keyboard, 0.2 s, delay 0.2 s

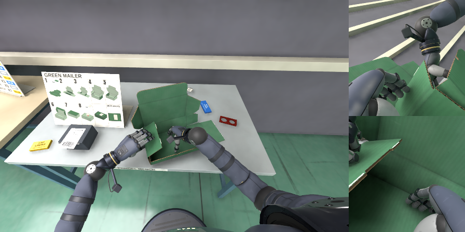R -9 604 366, -27 96 -4, -32 -5 95, 89, tips 15 -7 124, 21 97 126, 4 98 125, -12 99 121, -27 96 106. L -128 533 316, 51 54 66, -58 79 -20, 61, tips 15 -9 124, 21 -86 126, 4 -84 125, -12 -85 122, -27 -87 109. Base. Head -10 48. Camera 622, 0 74 67, 100 0 0

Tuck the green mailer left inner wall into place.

R> x15 thumb 0 1 0 middle 0 -1 0 L> d1 f6 w1 k1 j3 x2
